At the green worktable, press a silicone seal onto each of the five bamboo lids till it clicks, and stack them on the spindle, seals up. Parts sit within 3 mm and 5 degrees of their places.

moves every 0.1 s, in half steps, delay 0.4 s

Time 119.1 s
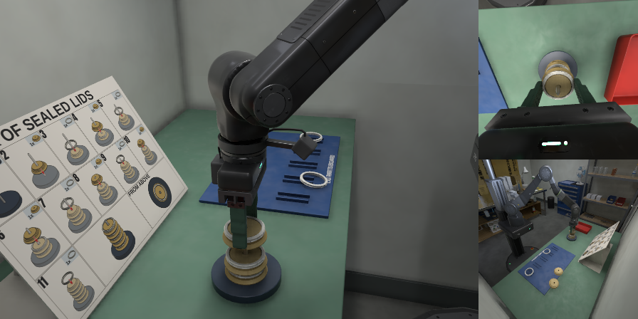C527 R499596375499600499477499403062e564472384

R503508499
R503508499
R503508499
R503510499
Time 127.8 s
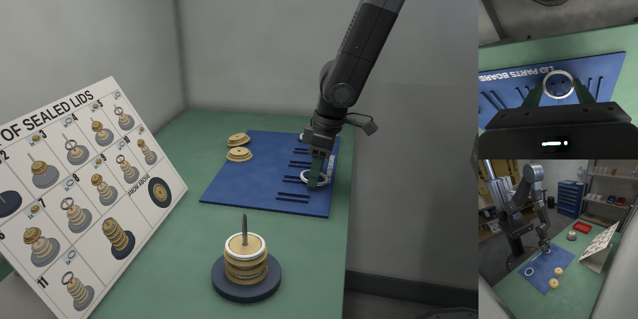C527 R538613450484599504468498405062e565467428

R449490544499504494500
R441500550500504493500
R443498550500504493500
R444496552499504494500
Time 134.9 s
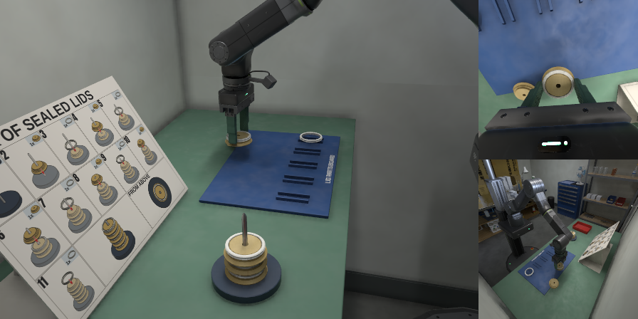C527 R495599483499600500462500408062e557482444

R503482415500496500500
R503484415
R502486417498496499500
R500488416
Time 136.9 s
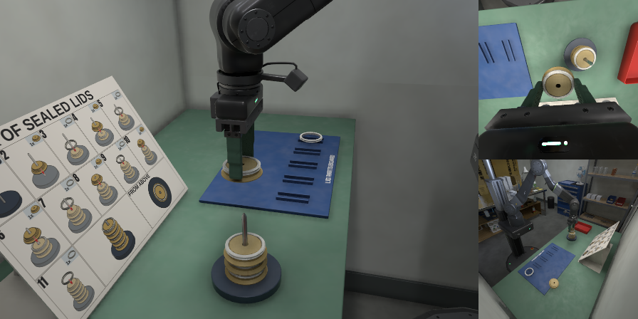C527 R498578392499600500474500403062e571462395

R503510476
R502512489
R502510497
R503508499
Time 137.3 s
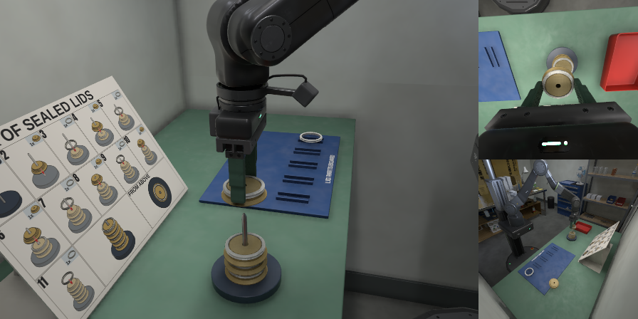C527 R499579377499600500476500403062e572463387

hold
hold
hold
hold
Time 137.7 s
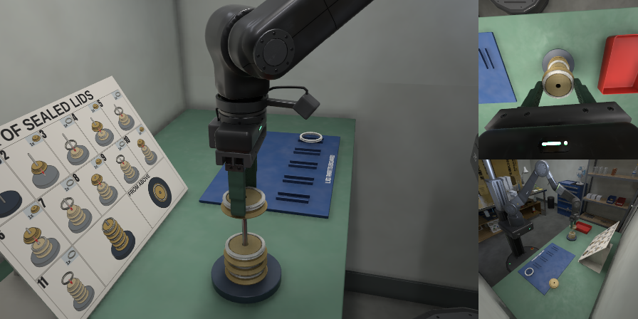C527 R499582376499600500476500403062e571464386

hold
R502498504
hold
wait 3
R500500500
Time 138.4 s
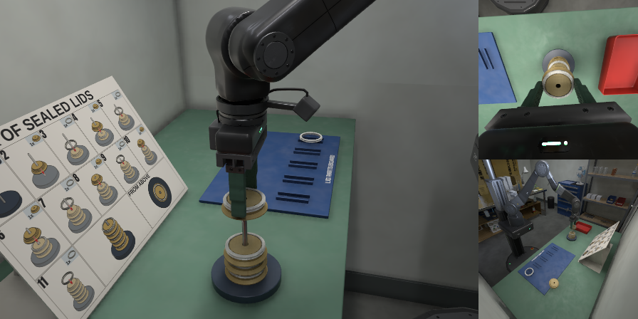C527 R499582376499600500476500403062e571465386

R500502500
R500504500
R502504501
R502506501
R502506501
R503506499
R503506499
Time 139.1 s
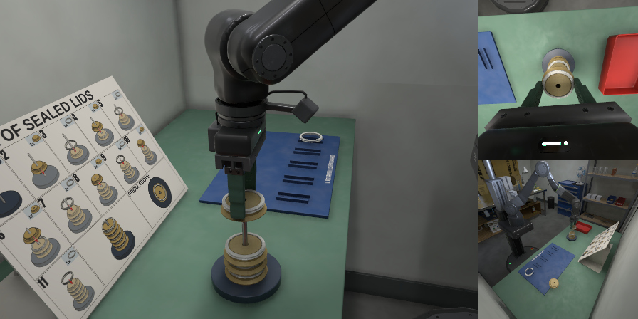C527 R499583376499600500476500403062e570465386

R502508501
R502508501
R504510500
R504512500
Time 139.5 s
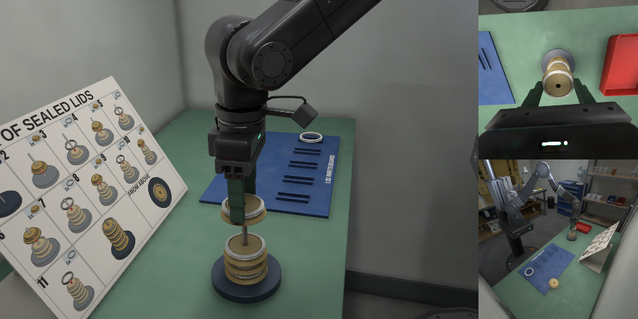C527 R499585376499600500476500403062e569466385

R502510501
R502508501
R502508501
R502508501
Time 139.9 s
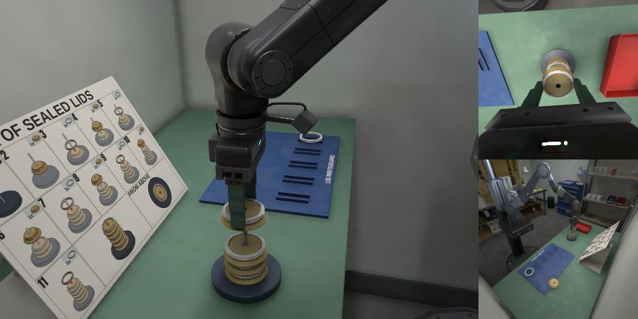C527 R499588376499600500476500403062e568467385

R503508502
R503508502
R502510501
R502510501
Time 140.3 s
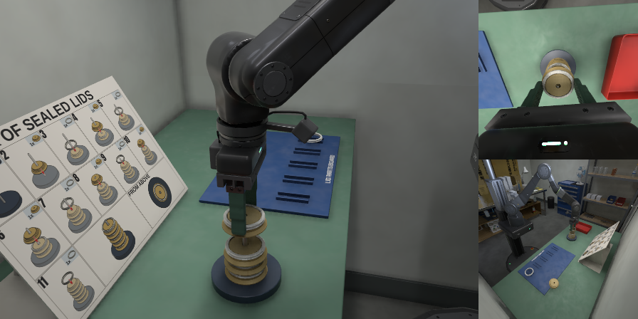C527 R499590376499600500476500403062e567469385

R502510501
R503508499
R501508498
R502508501
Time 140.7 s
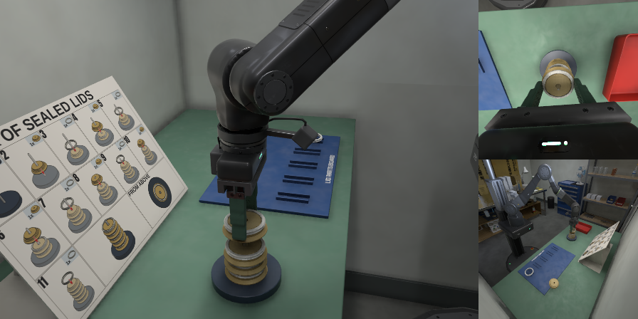C527 R499593376499600500476500403062e566470384

R503510499
R503508499
R503506499
R502504501
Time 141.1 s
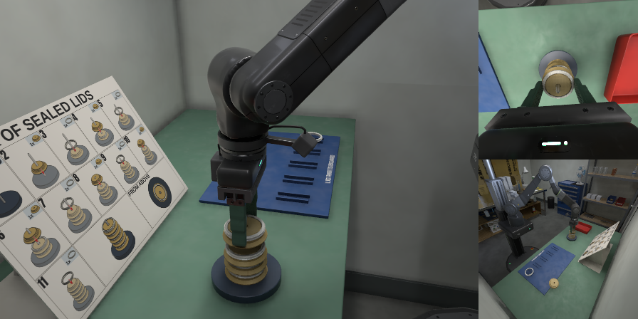C527 R499595376499600500476500403062e565471384

R502504501
R500502500
R500502500
R500504500
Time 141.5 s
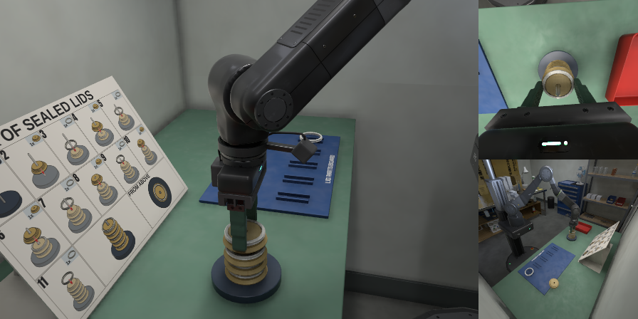C527 R499597376499600500476500403062e564472383

R503504499
R503502499
R503502499
hold
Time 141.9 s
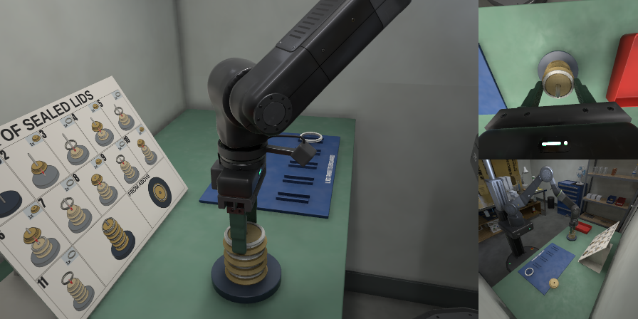C527 R499598376499600500476500403062e563473383

hold
R504502500497500501522
R504500500
hold
R504500500500500500500
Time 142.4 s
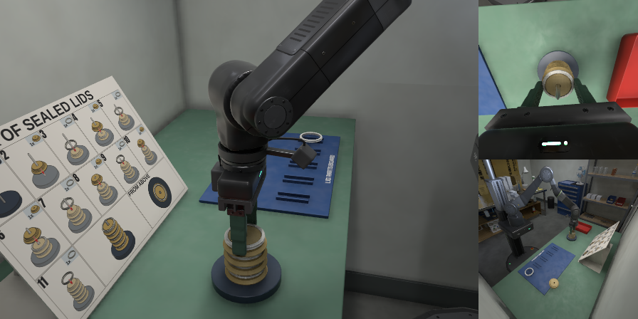C527 R499599376499600500476500403062e563473383

hold
hold
R502496501
hold
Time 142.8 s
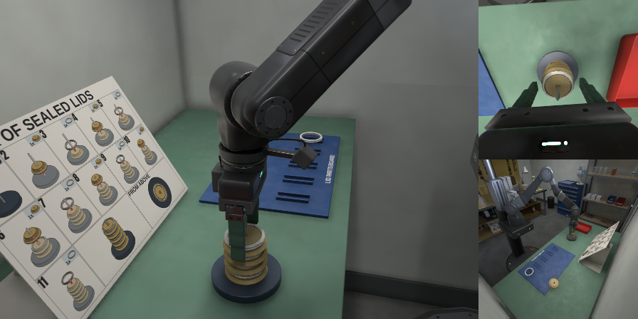C527 R499599375499600500476500403084e563473383

hold
hold
R502494501
R502486501
R503478502
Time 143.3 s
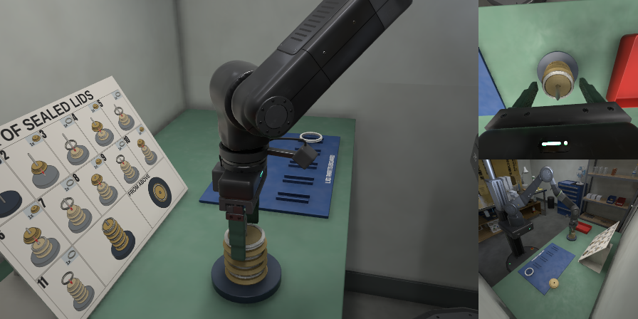C527 R499599375499600500476500403084e564473383

R503470502
R502454501
R501440503
R502432520
R499434544
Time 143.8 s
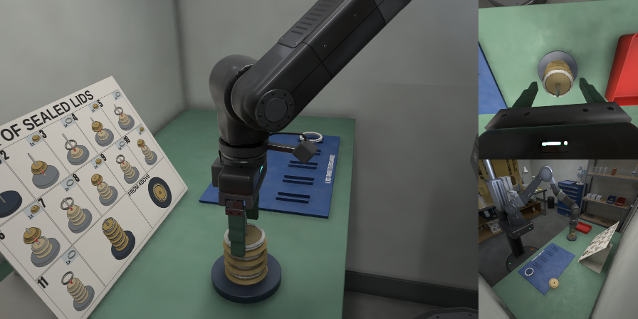C527 R499595375499600500476500403084e565471384

R498466572
R497500592
R497512597
R499512596
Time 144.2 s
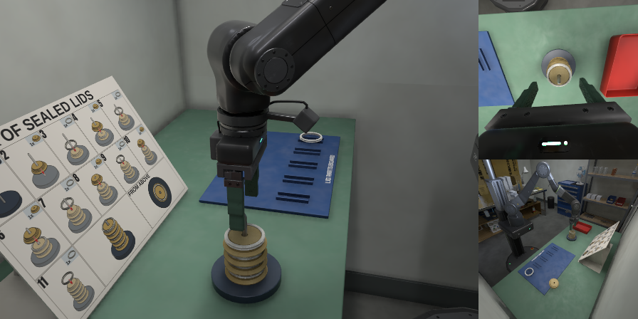C527 R499582378498600500476499403084e571463389

R500510594499500497500
R499512596499500494500
R497514597500502493500
R498514595501502494500
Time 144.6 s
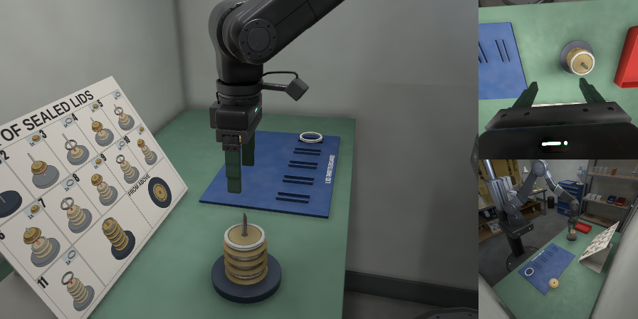C527 R498582398499600499477499403084e569463399

R498514595501502494500
R498514595499502494500
R499516596499500494500
R499514596500500493500
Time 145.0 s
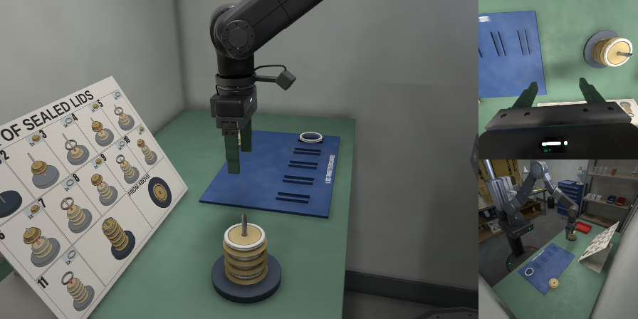C527 R497585419503600499476499403084e564466410

R496512594500502493500
R495510596500502496500
R499512596500502496500
R502514595500502493500
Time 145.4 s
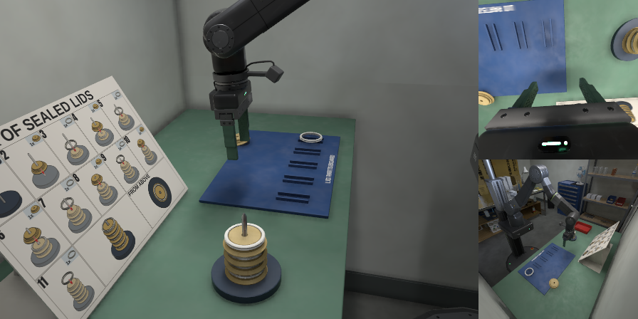C527 R496588441508600498475500403084e559472422

R499514596500502493500
R498514598500500496500
R499514596500500496500
R499514593500502493500
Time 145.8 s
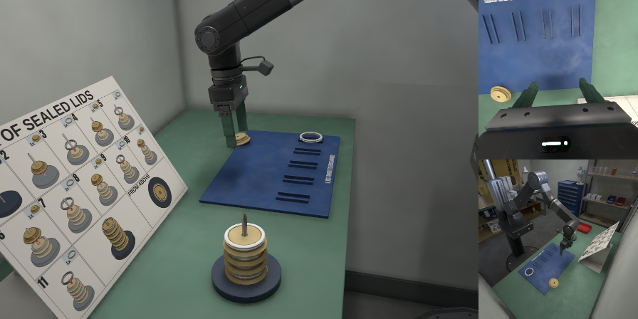C527 R496591462513599497474500404084e555479434

R496514594500502493500
R495516596500502496500
R494520593499502497500
R492530585501500498500
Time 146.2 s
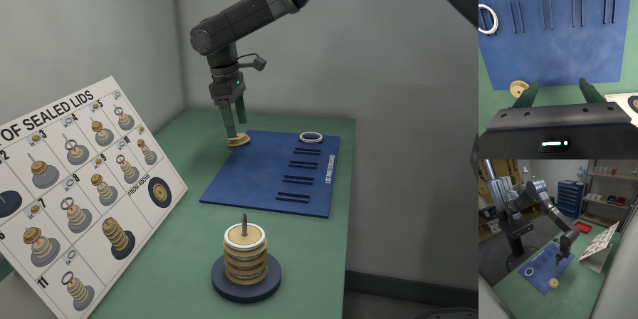C527 R495595484518598496473501404084e552491446

R491548567
R495560546
R502556520
R508544503
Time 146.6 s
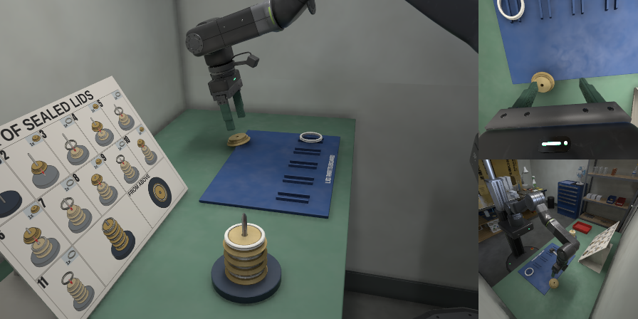C527 R494599505521598495472501404084e549508458

R508530498
R507522500500500500500
R506516499
R504510498
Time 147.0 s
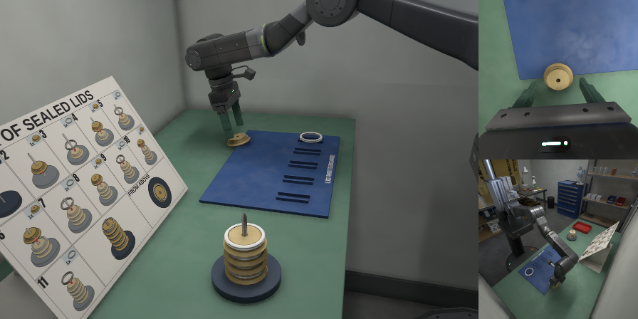C527 R493611513522598496472502404084e548520462

hold
hold
R501498498
hold
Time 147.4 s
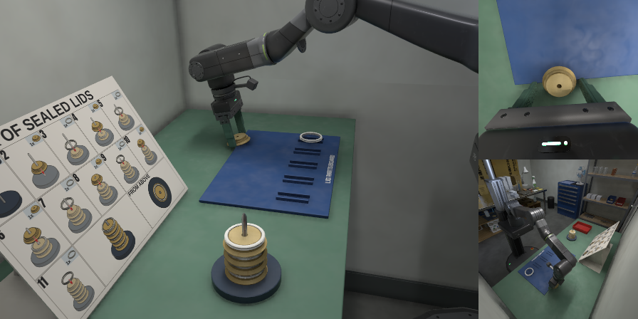C527 R494616513522597495472502404084e547522463

hold
hold
R502498497
R501498494
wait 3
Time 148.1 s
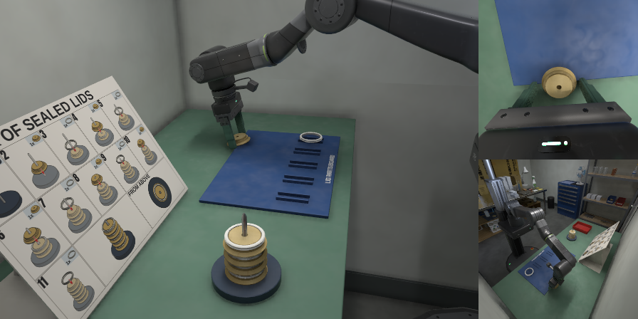C527 R494617513522598496472502404084e547522463

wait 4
R503498499500500500496
R506498499
hold
R503498499500500500496
R503498499500500500496
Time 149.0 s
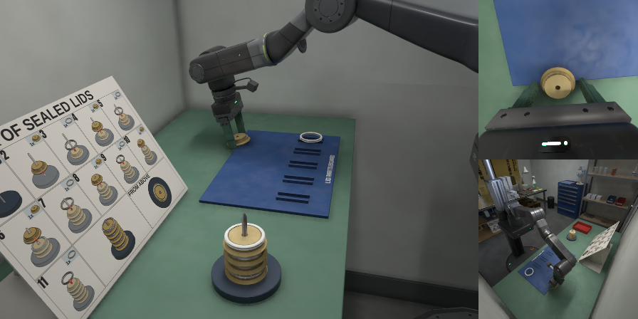C527 R494617513522598495472502404084e547521463

R503498499500500500496
R501498498500500500496
R501498498500500500496
R501498498500500500496
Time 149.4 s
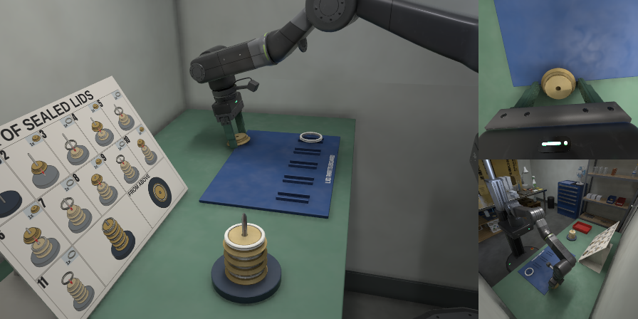C527 R495617513522598495472502404076e548521463

R501498498502500501496
hold
R502498497500500500496
hold
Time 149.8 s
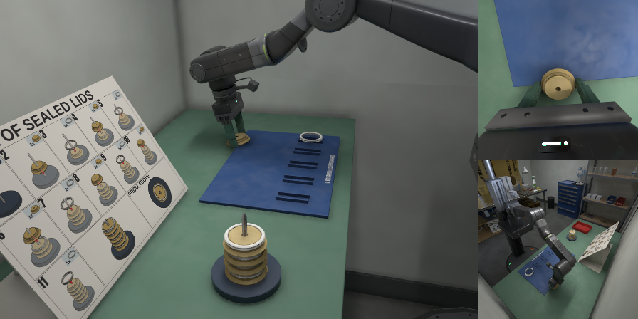C527 R495617513522598495472502404069e548521463

hold
R500496500500500500505
R499492502
R500486500
R501480498
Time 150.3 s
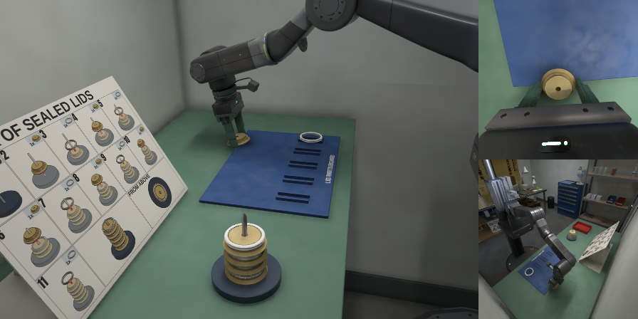C527 R495617513522598496472502404069e548520463

R508478495501504506500
R517482492504508509500
R528486489504512512500
R534496486504512512500
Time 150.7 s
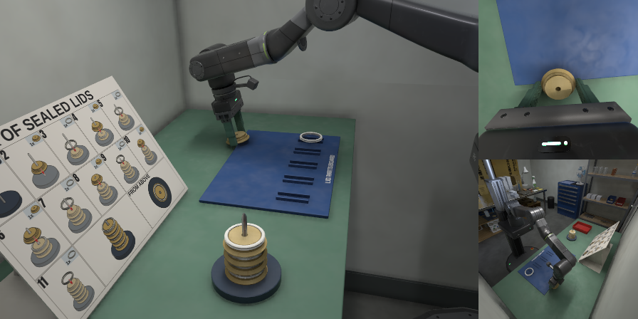C527 R494614513522598495472502404069e548519463

R536498487503512511500
R534496491503512511500
R532496489503512514500
R532500487504512512500
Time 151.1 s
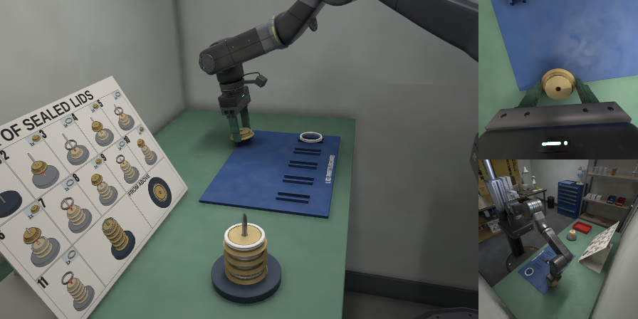C527 R500612511513599497464502407069e552505462

R526504488504510509500
R518510490502508508500
R510512495
R504510498
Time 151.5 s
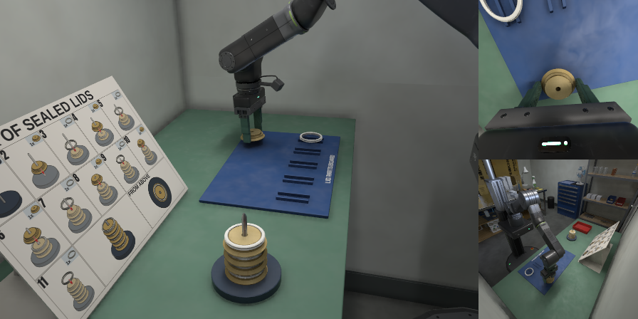C527 R507612509503600499455500410069e557494461

R501508498
R501504498
hold
hold
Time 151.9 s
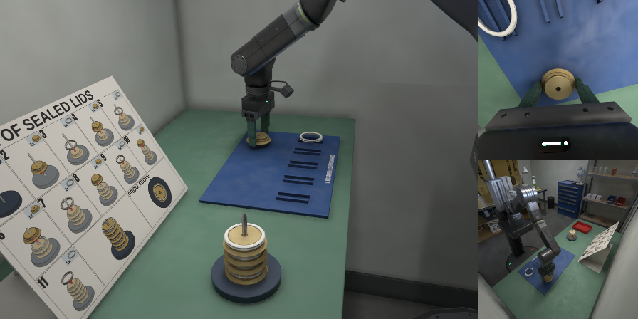C527 R509615507500600499452499412069e558492461

R501498498
R501500498
R502502497
R501502498
R501502498
hold
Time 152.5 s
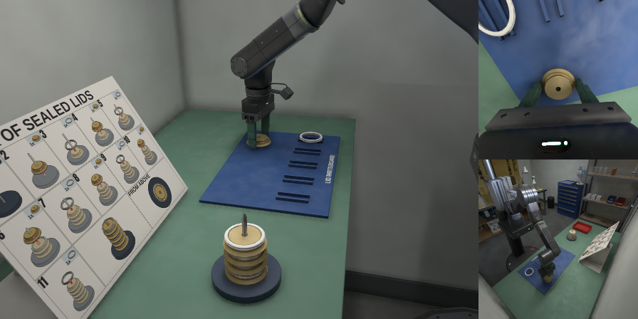C527 R509616507500600499452499412069e558493461

R501502498
hold
R501498498
hold
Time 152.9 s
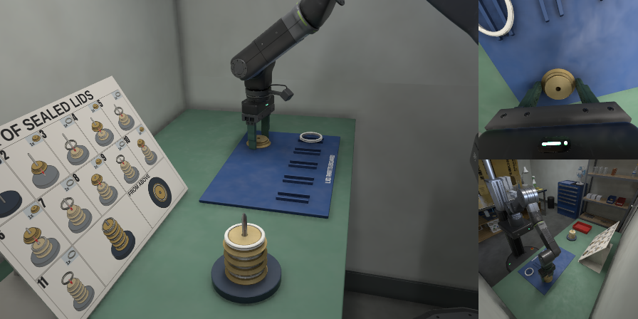C527 R509617507500600500452500412069e557493461

hold
hold
hold
hold
R501498498500500500514
R501498498500500500511
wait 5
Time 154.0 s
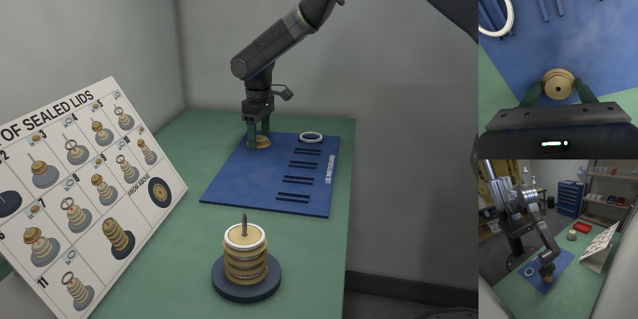C527 R509617507500600499452500412070e557493461

hold
R503494499
R503488499
R503478499
R503470499
R513458498
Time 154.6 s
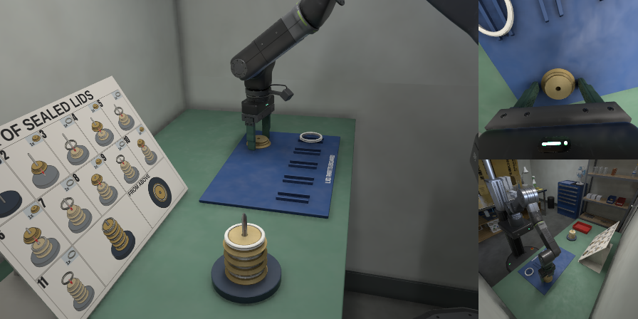C527 R509616507500600499452499412080e557493461

R526454500500500500497
R547468501
R565488505
R576496507
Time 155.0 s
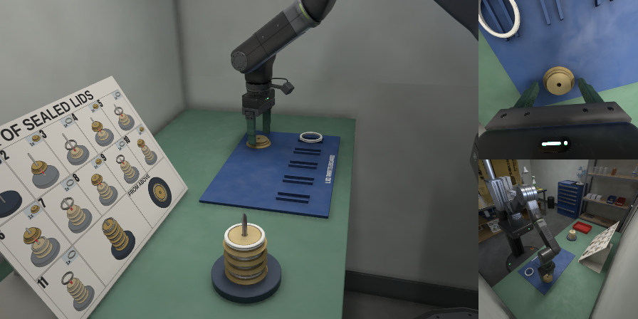C527 R510610507500600499452500412080e560488460

R578498503
R576498502
R576500502
R577506505
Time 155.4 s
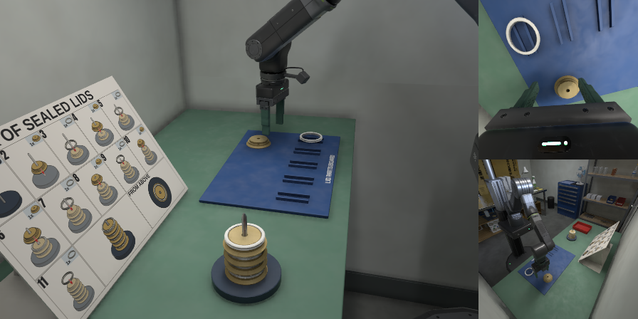C527 R523606508500600499452499412080e567480462

R570512505
R546524502
R519534500
R504530498
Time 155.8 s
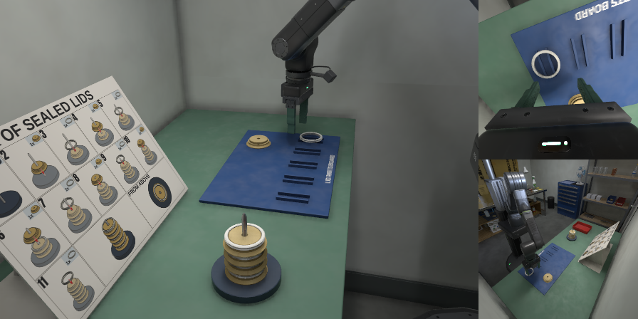C527 R542607510500600499452499412077e574474464

R502518497
R502510497502500501500
R503506499
R501502498
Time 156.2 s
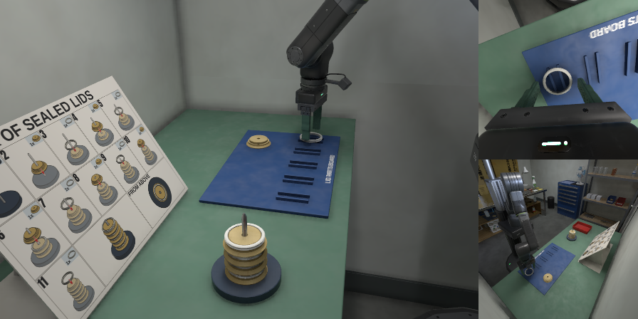C527 R546613510500600499452499412077e574477467

hold
hold
hold
R500500500500500500460
